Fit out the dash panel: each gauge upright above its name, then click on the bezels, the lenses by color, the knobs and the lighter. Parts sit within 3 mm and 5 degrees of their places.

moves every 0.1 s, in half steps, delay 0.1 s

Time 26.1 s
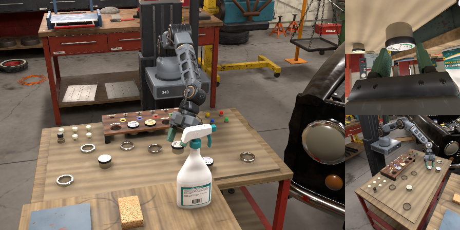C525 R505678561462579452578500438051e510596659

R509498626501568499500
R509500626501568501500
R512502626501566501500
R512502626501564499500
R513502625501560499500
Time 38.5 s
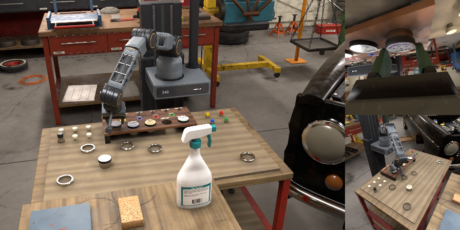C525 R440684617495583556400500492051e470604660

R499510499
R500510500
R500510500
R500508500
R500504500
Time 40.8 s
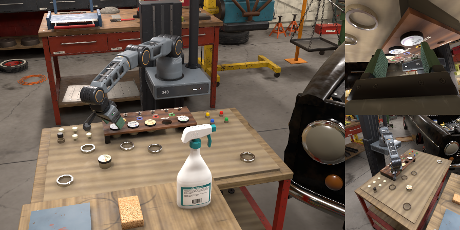C525 R442681605537583541427500568068e461624659

R503498456499592501500
R500498453499594501500
R496500452497594500500
R494498453497592500500
R493500452499592501500
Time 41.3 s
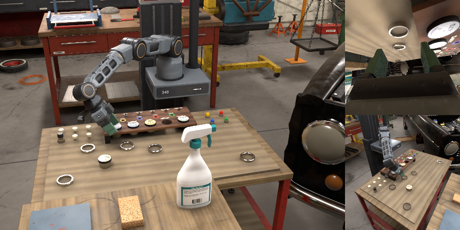C525 R442681592554584498504500600068e457613663

R490500449499592501500
R489500447500592500500
R488498446500592500500
R486500442500590503500
R486500439500586503500
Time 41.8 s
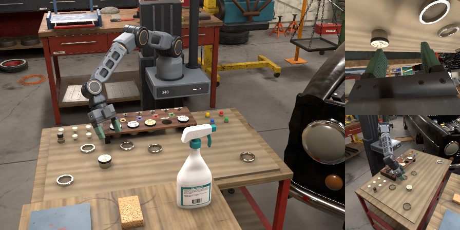C525 R440681578534584458579499562068e461601666

R486502439499574501500
R486504436499558501500
R489508436499540501500
R492512442499526501500
R494514459
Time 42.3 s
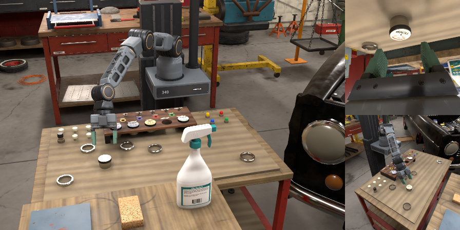C525 R436682562504585447600499506068e467607660

R497512476
R499508490
hold
hold
hold
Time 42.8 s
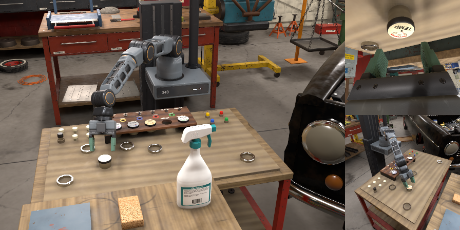C525 R436685556501585447600500501068e467617657

R503510497500502500500
R504522496
R503530494
R500530497500500500470
R500528500
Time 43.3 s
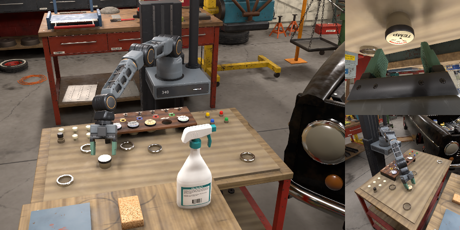C525 R436689555500585447600500500068e467620656

R500520500
R500510500
hold
hold
hold
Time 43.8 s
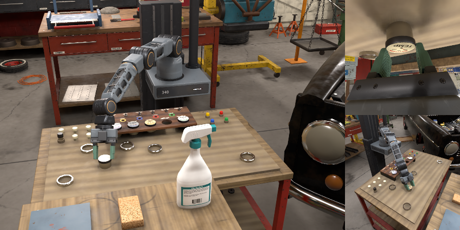C525 R436693555500585447600500500051e467624656

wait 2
R500486500
R501470501
R510446510500494500500
R522432523500490500500
R541432544500484500500
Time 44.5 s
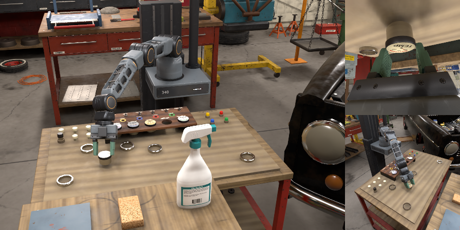C525 R437687556501585447600500502051e468617657

R560446564501478501500
R575464580503474500500
R585478588501470499500
R589490592501468499500
R590498593501466499500
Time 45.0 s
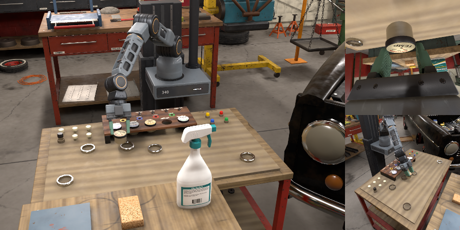C525 R453674573511585448598500522051e474587668

R589502595501466499500
R589502595501466499500
R592502595501468499500
R590502593500468500500
R585504590500470500500
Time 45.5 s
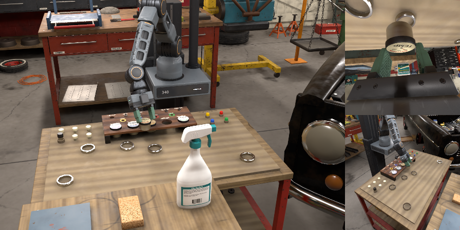C525 R477674599526585454587500550051e482571680

R577508584501476499500
R564512569501482499500
R552514553501488499500
R534516536501492499500
R519516520500496500500
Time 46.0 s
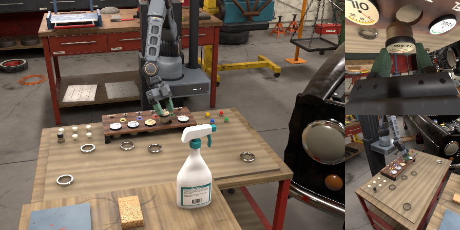C525 R496676620535585460575500566051e489564689

R507512507
hold
hold
hold
R499500501
R497504503500502500500
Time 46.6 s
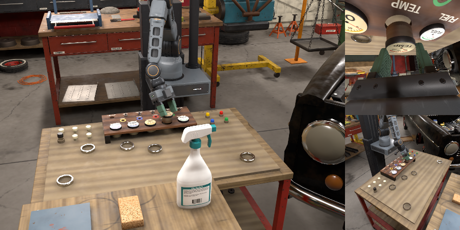C525 R498678623536585461574500567051e490564688

R498508504
R499510501
R500510500
R500508500
R500510500
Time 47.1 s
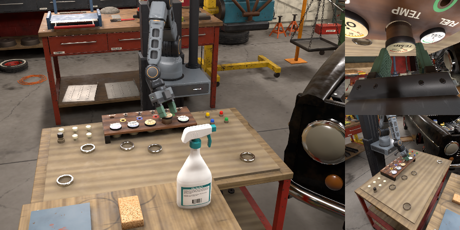C525 R498680623535585460575500566051e489565687

R500510500
R500510500
R500510500
R500510500
R500510500
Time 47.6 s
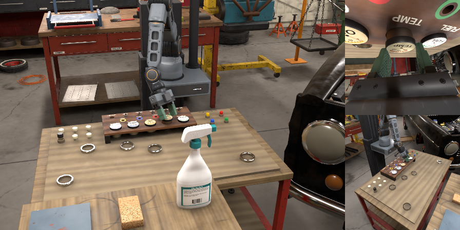C525 R498683623535585460575500566051e489566684

R500510500
R500510500
R500510500
R500510500
R500508500
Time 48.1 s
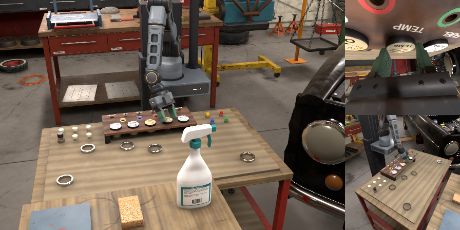C525 R498686623535585460575500566051e488568682

hold
hold
R500504500500500500514
R500502500500500500508
hold
hold
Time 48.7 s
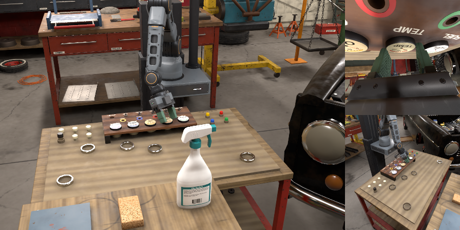C525 R498687623535585460575500567054e488568682

hold
hold
hold
R500496500
R500482500
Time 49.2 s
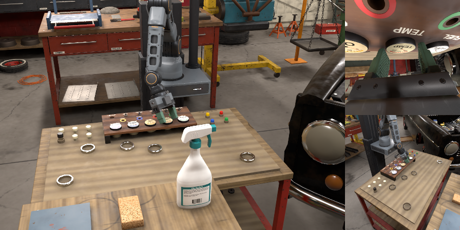C525 R498687623535585460575500566059e488569682

R500470497500500500517
R496474487503492503500
R494486473505482506500
R489494459508470509500
R485496451512456513500
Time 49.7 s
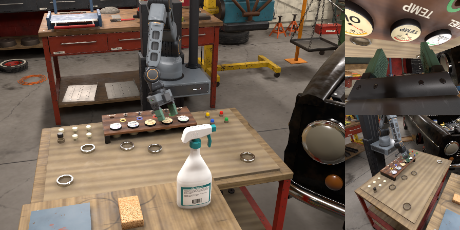C525 R497682619536587466568500573071e489567684

R481500444514442520500
R478504438513430529500
R475506438512422533500
R471508437507420534500
R467514432500418535500
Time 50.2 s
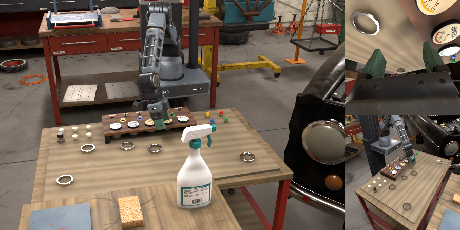C525 R492682603526596497512500599076e488578671

R463522431496420534500
R461534438493434528500
R465544451491450520500
R478540471494468511500
R492528488497486506500
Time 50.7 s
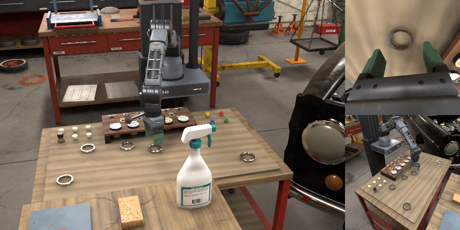C525 R483691587502600501453499588076e490594659

R500514497
R501504499497500500500
hold
hold
R501506501
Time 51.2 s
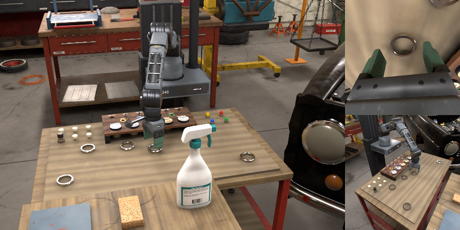C525 R482693586500600500450500587076e490597658

R506512503
R507518502
R504524502
R504528502
R501528501500500500470
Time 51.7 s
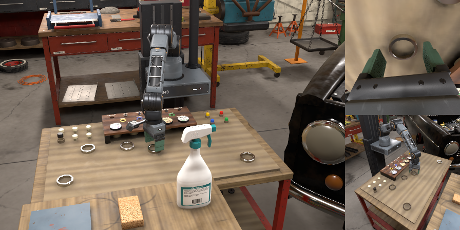C525 R483698587500600500450500587076e490599657

R500520500
R500514500
R500506500
R500502500
hold
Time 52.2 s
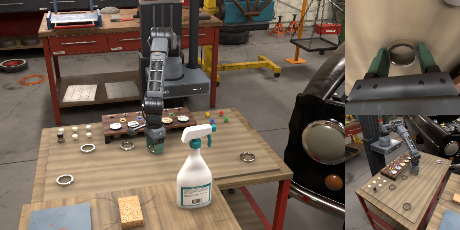C525 R484702587500600500450500587058e490602656

hold
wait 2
R500486500
R500470503500498500500
R498446510500488500500
R495428524500476500500
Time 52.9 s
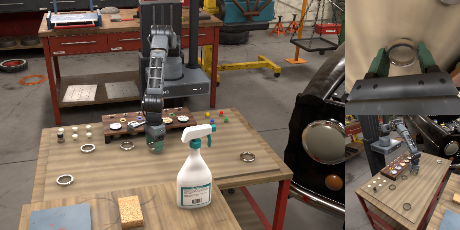C525 R484698588500600500448500586058e490599657

R490428559500460500500
R486442593501448501500
R483468607501446501500
R483490604503450500500
R485502589503460500500
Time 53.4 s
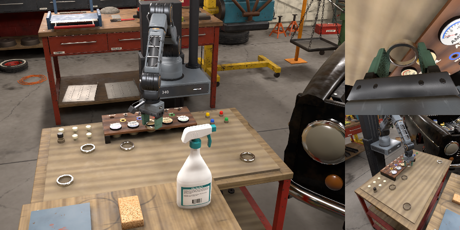C525 R480683608500600499418500558058e489579670

R488506569503472500500
R493510545500486500500
R496510525500496500500
R500506511
R500502503
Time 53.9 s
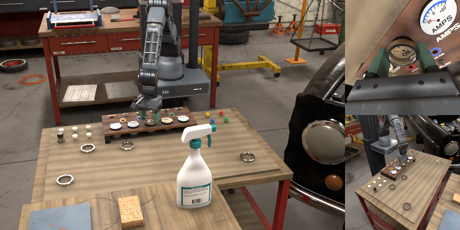C525 R477685622500600500409500542058e488571678

hold
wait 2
R500504500
R499508499
R499510499
R500510500
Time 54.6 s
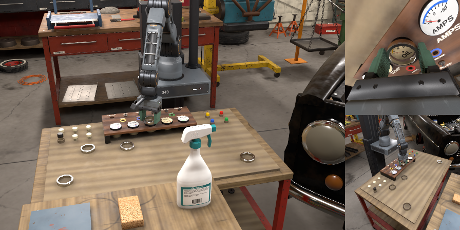C525 R477686621500600500409500543058e488572677

R500510500
R500508500
R500508500
R500508500
R500510500
